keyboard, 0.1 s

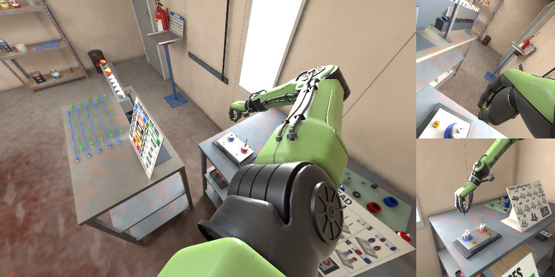R 143 604 644, -6 100 7, -59 -9 80, 3, tips 15 38 125, 24 56 125, 7 57 126, -10 42 57. Base. Head -52 50. Camera 1647, 0 77 64, 100 0 0

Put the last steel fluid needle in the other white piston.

> x3
